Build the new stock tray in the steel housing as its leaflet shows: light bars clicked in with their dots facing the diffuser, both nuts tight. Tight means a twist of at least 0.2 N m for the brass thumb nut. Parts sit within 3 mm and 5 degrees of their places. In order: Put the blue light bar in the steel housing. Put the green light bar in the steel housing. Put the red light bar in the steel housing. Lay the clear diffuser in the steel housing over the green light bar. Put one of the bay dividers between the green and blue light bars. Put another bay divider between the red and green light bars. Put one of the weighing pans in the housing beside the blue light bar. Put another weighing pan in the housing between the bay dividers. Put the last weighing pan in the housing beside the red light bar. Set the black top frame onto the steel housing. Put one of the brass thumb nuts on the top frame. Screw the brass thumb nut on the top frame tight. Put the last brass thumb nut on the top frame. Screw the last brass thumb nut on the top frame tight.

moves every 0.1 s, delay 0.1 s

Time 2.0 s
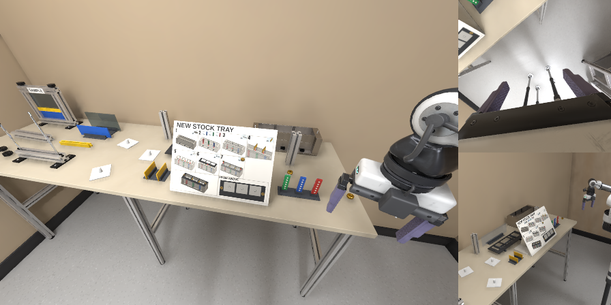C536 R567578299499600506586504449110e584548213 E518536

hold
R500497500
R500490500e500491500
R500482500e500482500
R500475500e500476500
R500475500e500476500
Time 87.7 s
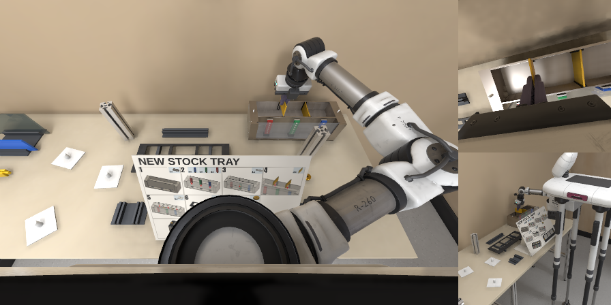C557 R554619386500596527600500498003e583566286 E500557

R500502500505500500500
R500503500505500500500
R500503500504500500500
R499504500503500500500
R499504500503500500500
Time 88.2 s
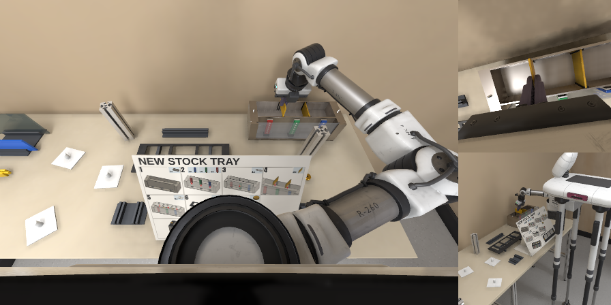C557 R554620386500594533600500498003e585568283 E500557

R499504500503500500500
R500504500503500501500
R500505499
R500505499
hold
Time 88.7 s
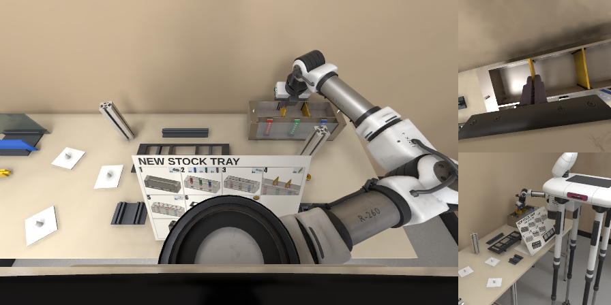C557 R554622385500593537600501498003e586570280 E500557

hold
hold
R500506500
R500513500
R500516500
R500514500
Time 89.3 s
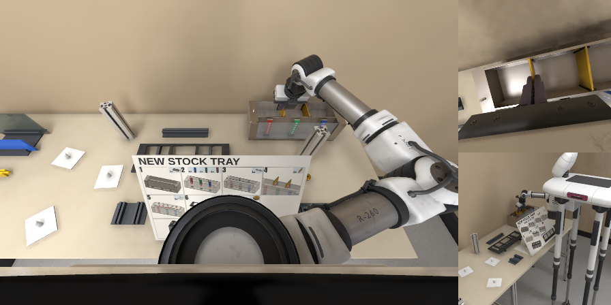C557 R554625385500593537600501498003e586571280 E500557

R500511500
R500509500
hold
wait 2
R500501501500500500515
hold
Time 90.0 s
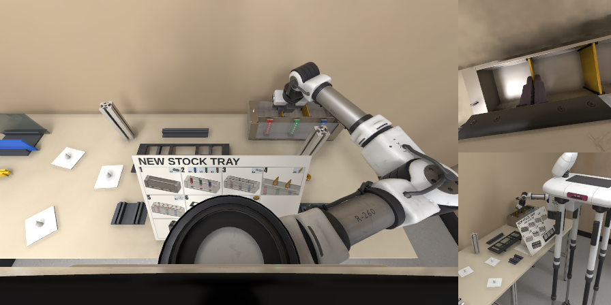C557 R554630385500593537600501498003e586574280 E500557

hold
hold
R500500500
hold
hold
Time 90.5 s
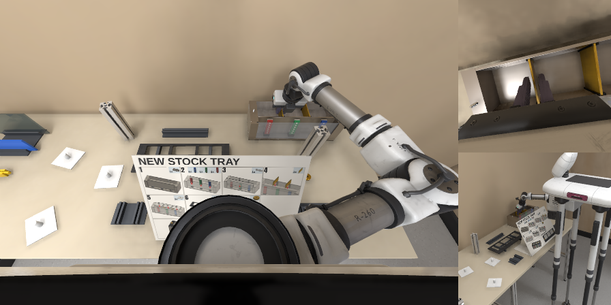C557 R554630385500593537600501498018e586574280 E500557

hold
Re500493501
Re499479502
Re498470503
Re497466502
Re495464503
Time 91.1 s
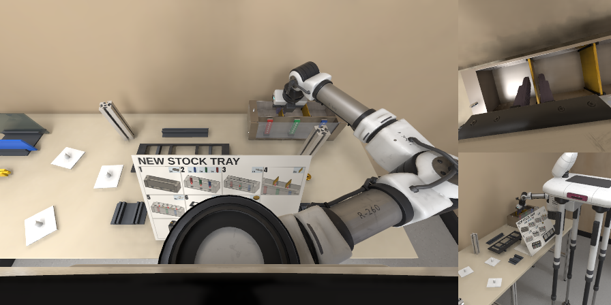C557 R554630385500593537600501498018e586567280 E500557

Re493465504
hold
Re497489502
hold
hold
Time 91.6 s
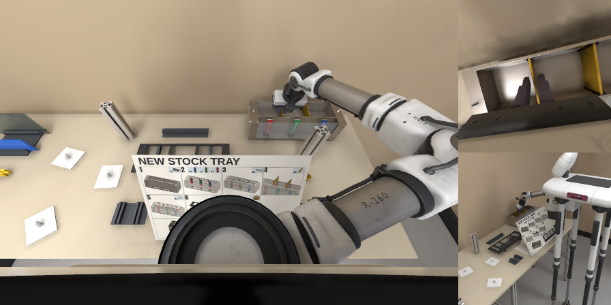C557 R554630385500593537600501498018e583554281 E500557

hold
R500485494
R497471488500499500504
R485467483500497499500
R470476481499495500503
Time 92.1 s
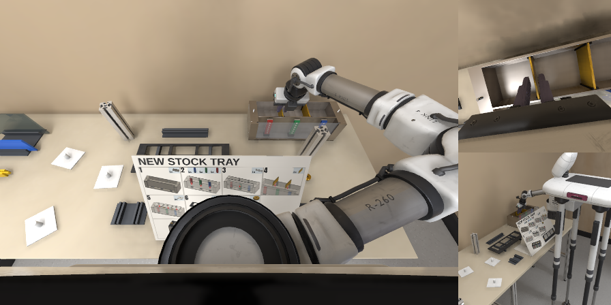C557 R554624383500593537600501499018e583550279 E500557

R456487482498492500500
R449495483498490500500
R445499483499489500500
R445500482499489500500
R445500482499489500503e496506516
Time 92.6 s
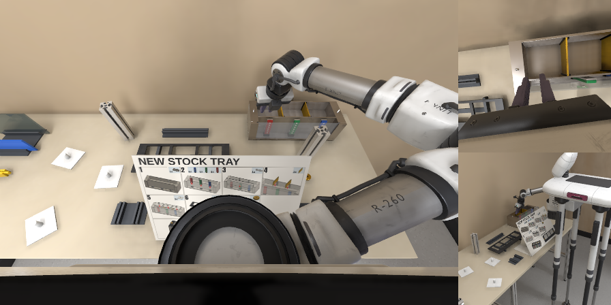C557 R533618374495594535599500513021e581543279 E500557

R444500483499489501504e497515520
R443500484499489501500e494511523
R443501483499489501506e487502527
R443501483499489500500e485498529
R443501483499489501500
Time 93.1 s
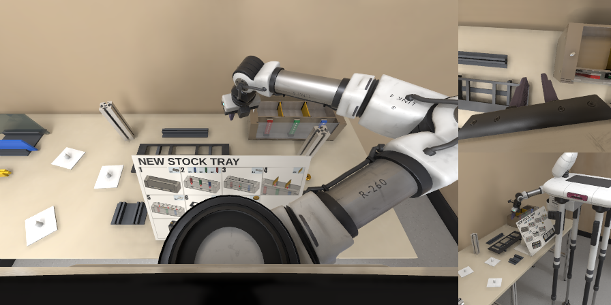C557 R504618365488594532595501532027e578546289 E500557

R443501483500489501500
R443501483500489501503
R444499484500489501500
R445499483500490501500
R445499482501490501500
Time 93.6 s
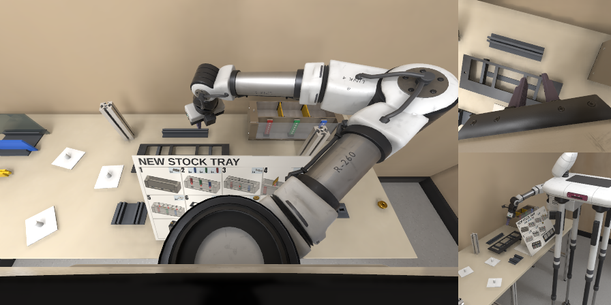C557 R475618357482594529587502549030e567545306 E500557

R445500482501489501503
R445502481501489501500
R445505479501489501500
R446506477501489502500
R447507476501489502503
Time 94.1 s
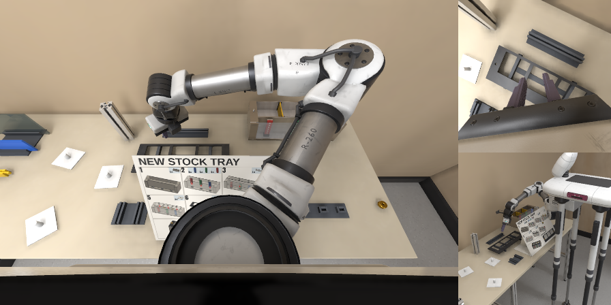C557 R447619347476593526576502565033e548545322 E500557

R447509476501489501500
R448510475501489501500
R449511473502489502500
R450512472502489502503
R451514471502489502500
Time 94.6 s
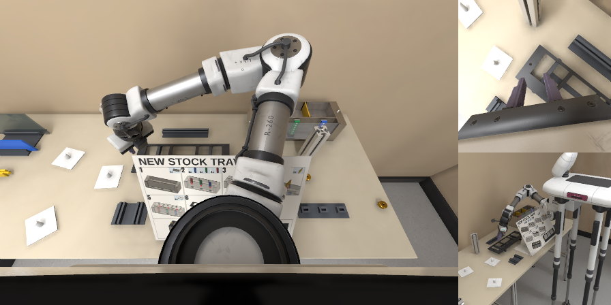C557 R420624335469592523562502578036e525549335 E500557

R452515471502490502500
R455517474502491502500
R460519478502492501500
R470520486501494501500
R481517494
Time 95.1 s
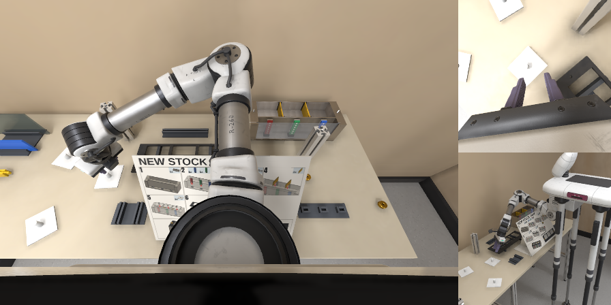C557 R397632321463591520548500588039e500556340 E500557

R492511499500499501500
hold
R500500500
hold
R499501501
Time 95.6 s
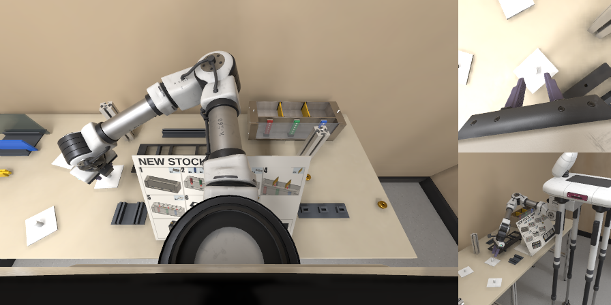C557 R391637320462590519546500589039e494559340 E500557

R496510502
R493520503
R491524504e488511500
R491522505e490510500
R493517504
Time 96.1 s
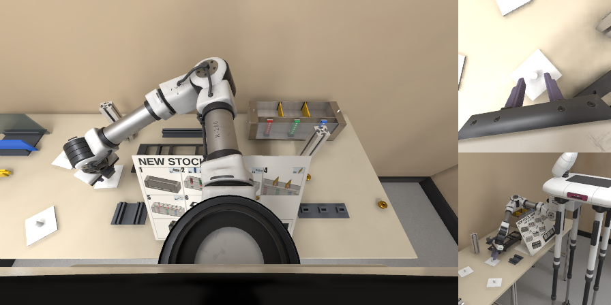C557 R388644321462590519546500589039e491563340 E500557

R496513503
R497506501
hold
hold
R500500500500500500461
hold
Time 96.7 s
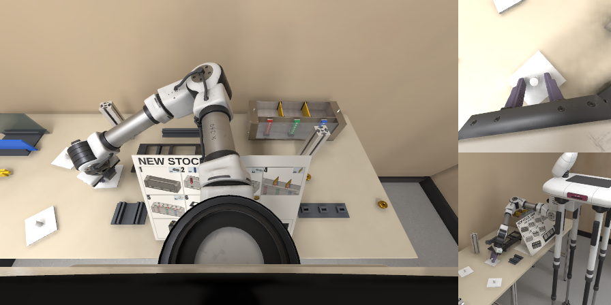C557 R387648322462590519546500589039e489566340 E500557

hold
hold
hold
hold
R500499500
R500491500
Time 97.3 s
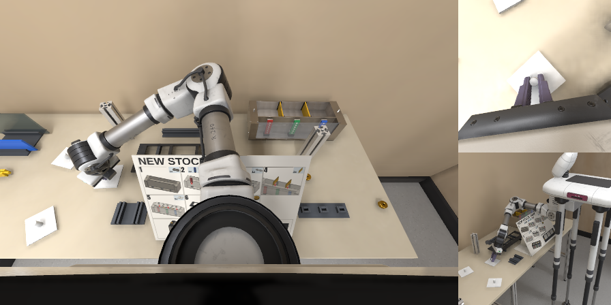C557 R387648322462590519546500589015e489566340 E500557

R501483500
R501481500
R500485500
R500491500
R500496500
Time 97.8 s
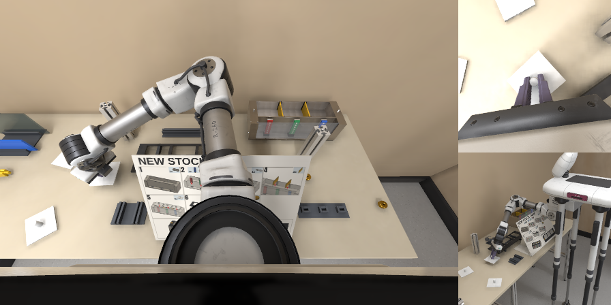C557 R387642322462590519546500589015e490562340 E500557

hold
hold
R515492505499503499500
R531484510498507499500
R544476514497511498500
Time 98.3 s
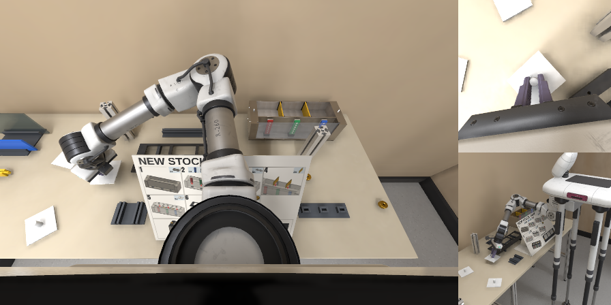C557 R391639323463591520548501588015e492561340 E500557

R548474514497512498500
R550473515497512497500
R551474516497513497500e549476489
R553475516497513498500e551478485
R554476516498513498500e550479481
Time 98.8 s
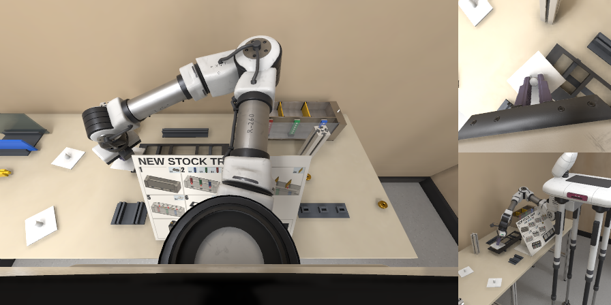C557 R415626331470593522566503575015e515551337 E500557

R555479517498513498500
R555482517498513498500
R556485517498513498500
R557487517498513497500e550508475
R557489518499513498500e549514473
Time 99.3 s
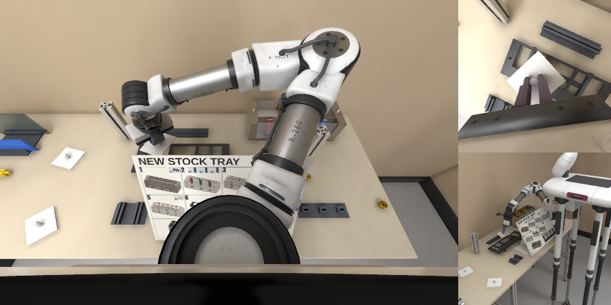C557 R444616339478594525581503558015e542543326 E500557

R557492518499513498500e545509469
R558495518499513498500
R558497517499513498500
R557498518500513498500
R557499518500513499500
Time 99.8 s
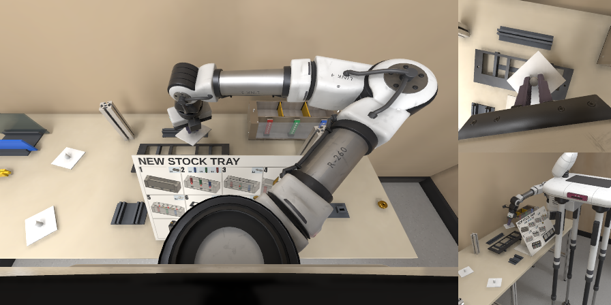C557 R473613348487595527592502538015e564546309 E500557

R557500518500513499500
R558500518500513499500
R558500518501513498500
R557500518501513498500
R557500517501513498500
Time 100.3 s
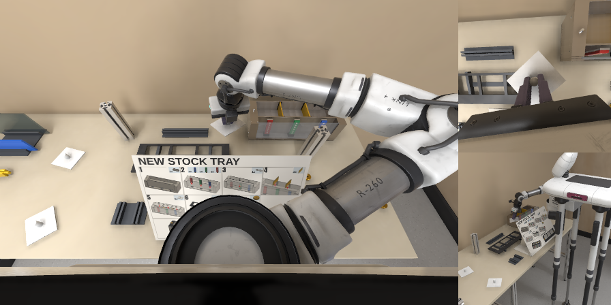C557 R499613356494595529598500519015e578548290 E500557

R557501517501513499500
R558501517502513499500
R558500518502513499500
R558499518502513499500
R557499518502513499500
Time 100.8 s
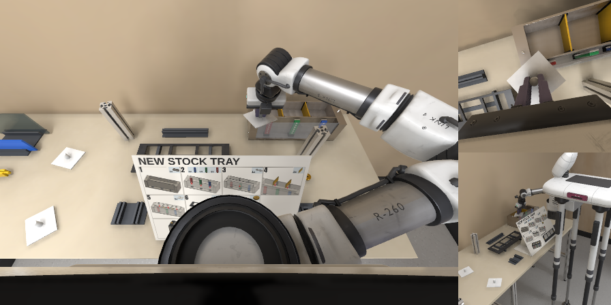C557 R532613366504595532600498494015e584549277 E500557

R557499517503513499500
R557499518503513499500
R557499518503513499500
R557500518503512499500
R558500517503512499500
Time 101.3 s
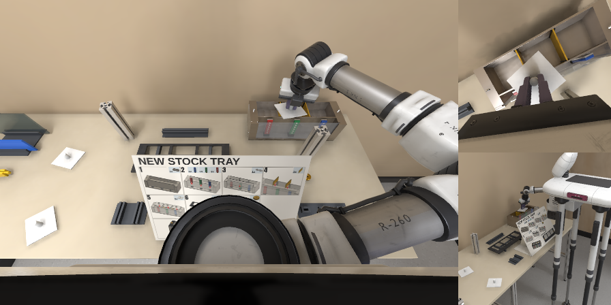C557 R561613375512593534596498471015e586551271 E500557

R558499516504513499500
R557499516504513499500
R554501515504512499500
R542510513503509500500
R527518509502505500500
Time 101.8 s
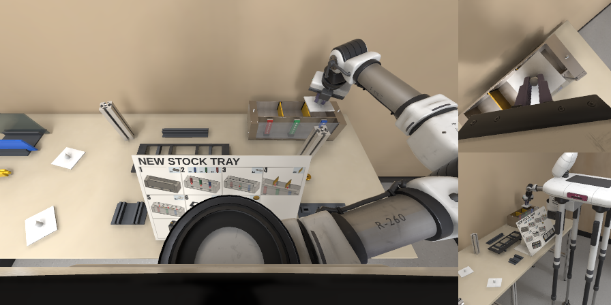C557 R589613382520591536587500451015e586555272 E500557

R512519505501502499500
R503513502501501499500
R499508501
R499506500
hold
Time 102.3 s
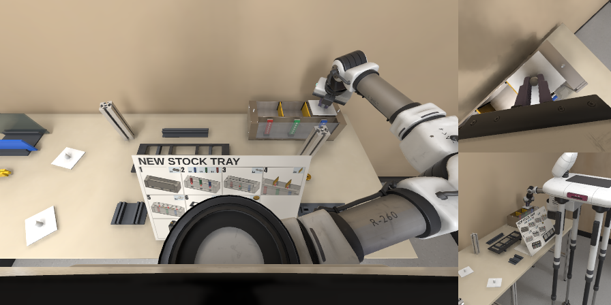C557 R594620384522590537586500448015e587559274 E500557

hold
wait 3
R500500501
R500502501
R500504501
R500505500
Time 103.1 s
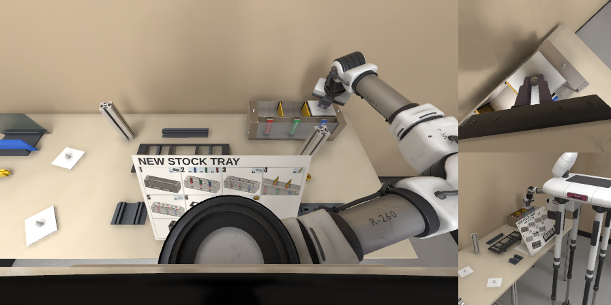C557 R594621385522590537586500448015e587560274 E500557

R500505500
R500505500
R501504500
hold
R500501500
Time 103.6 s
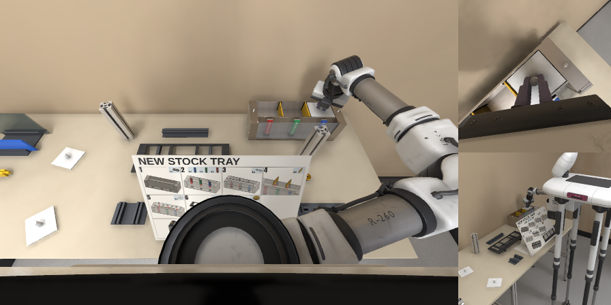C557 R594624385522590537586500448015e587561274 E500557

hold
hold
R500507500
R500515500
R500519500
R500517500
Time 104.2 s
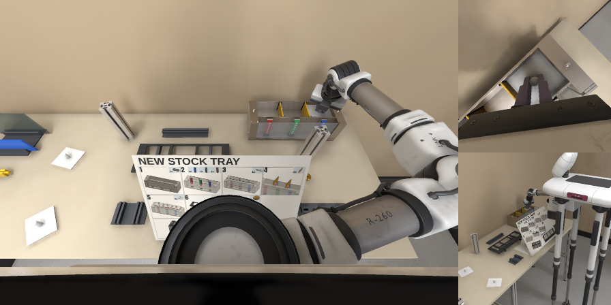C557 R594627385522590537586500448015e587563275 E500557

R500514500501500500500
R499511500
R500506500
hold
hold
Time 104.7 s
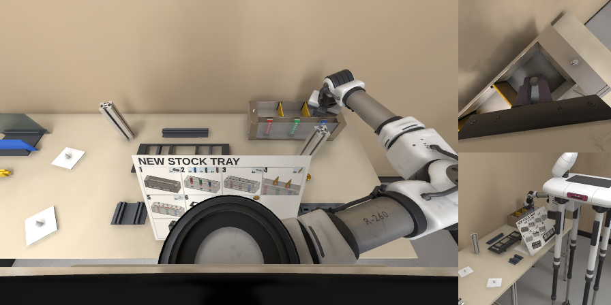C557 R594633385522590537586501448015e587566275 E500557

hold
R500501500500500500515
hold
hold
hold
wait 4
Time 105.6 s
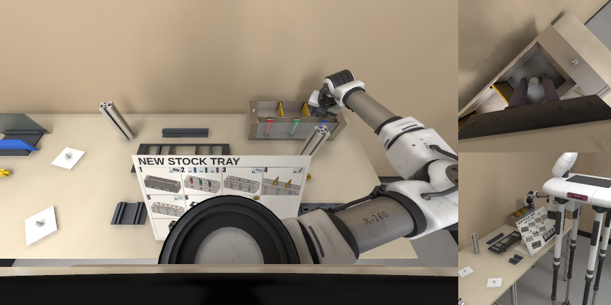C557 R594634385522590537586501448030e587566275 E500557

R497485494
R492471488
R487462483
R479464483499499500504
R466476483498498500500
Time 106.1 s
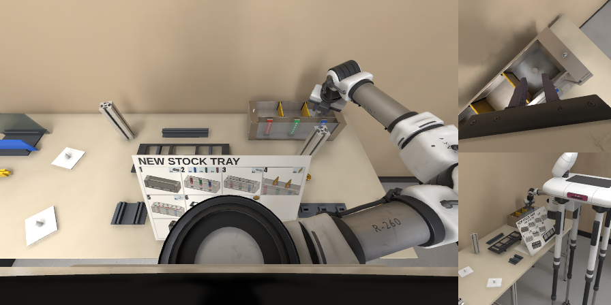C557 R590622380522590537586500448030e588561270 E500557

R452489485498497500500
R444497486498496500500
R441499487498496501500
R441501487498496501500
R441501487498496501500
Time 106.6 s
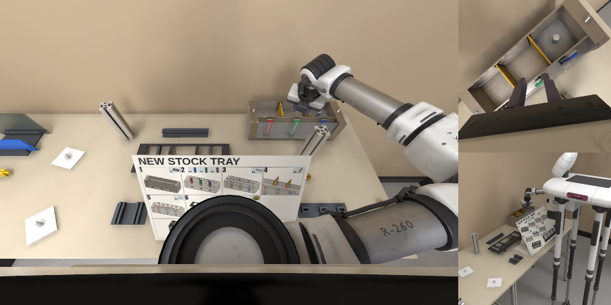C557 R565617372520591536588499453034e587553268 E500557

R442500486498496500500
R442500487498496500503
R443500487498496501500
R443501487498496501500
R444501486497496501500
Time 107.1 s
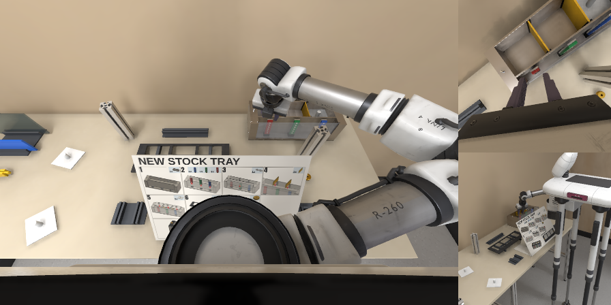C557 R538618366518592535591498459035e584549277 E500557

R444501486498496500497
R444500486498496500500
R443500486498496501500
R443500486498496501507
R443501486498496501500
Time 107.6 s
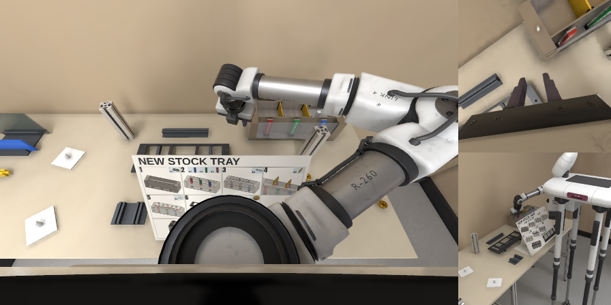C557 R507618358514594532594497466034e576546293 E500557

R443501485498496500500
R443502484498496500500
R444502481498496501500
R445503480498496501504
R446502478499496501500e458504535
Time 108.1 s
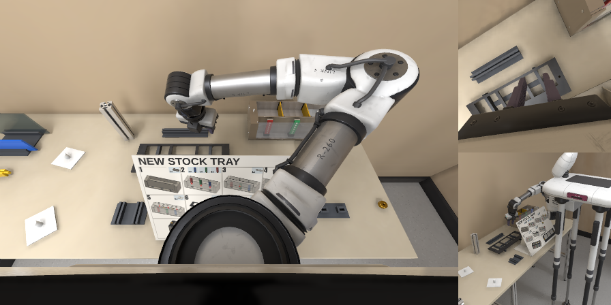C557 R478618350512595530596497473038e560545313 E500557

R446503477499496501500
R446503476498496501500
R447504475498496500500
R448504473498496500500
R449504472499496501503
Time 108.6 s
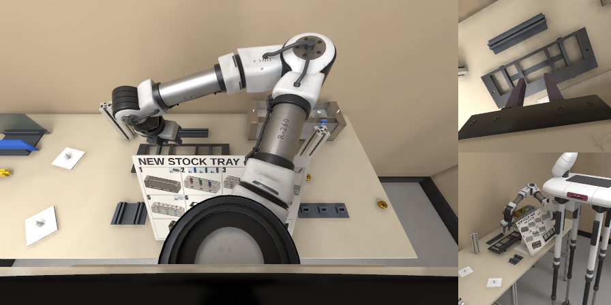C557 R453620339509595529598497479038e536546330 E500557

R449504471499496501500
R450505470498496501500
R450506469498496501500
R450506469498496501497
R450505469499496501500
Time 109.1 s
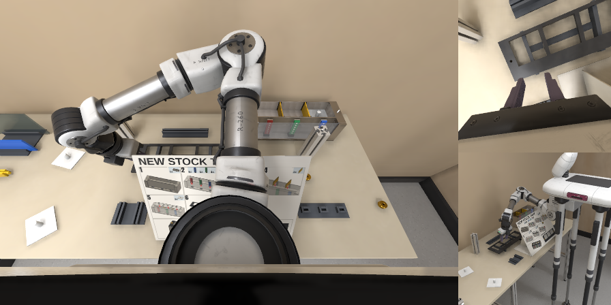C557 R425623323506596527599497486041e507548338 E500557

R450504470499496501500
R450504470499496501500
R450504470499496501500
R450505470499496501500
R451505470499496501500
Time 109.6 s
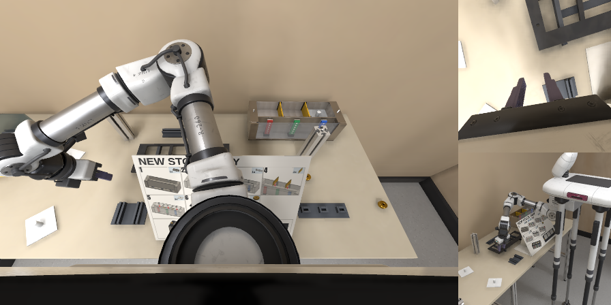C557 R399625307504597525600498493038e477552336 E500557

R451504470498496501500
R450504470498495501504
R450505470499495501500
R450506469499496502500
R450506469499496502500
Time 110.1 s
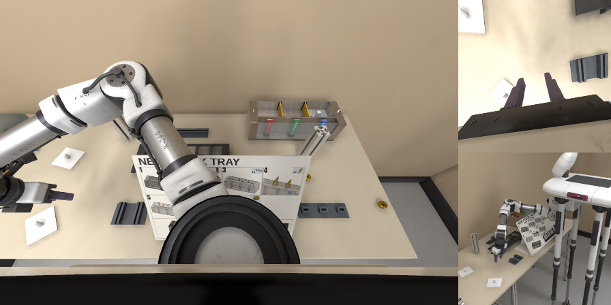C557 R374628292502597523600498501042e452556326 E500557

R450506470499496502500
R452507472499496501500
R457510476499496501500
R469514485
R482517494500499501503
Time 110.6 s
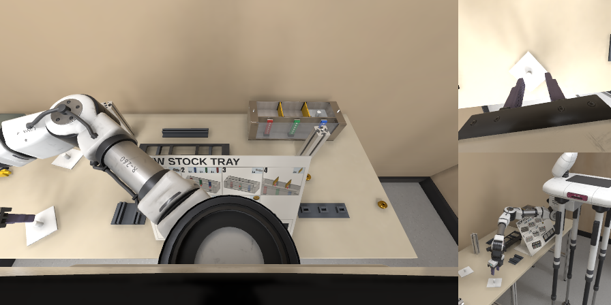C557 R350632278499598521600499507042e431562309 E500557

R493512499
hold
R500500500500500501495
R500500501
hold
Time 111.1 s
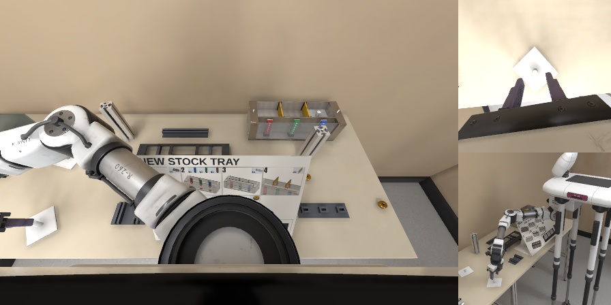C557 R347636277498598521600500508045e428565305 E500557

hold
hold
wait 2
Re499488497
Re498476493
Re497471490
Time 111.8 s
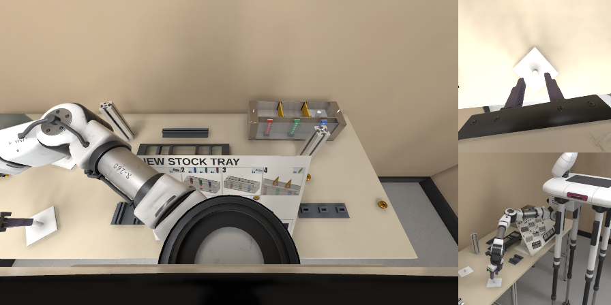C557 R347636277498598521600500508040e428564305 E500557

Re498476491
hold
hold
hold
hold
R500510500
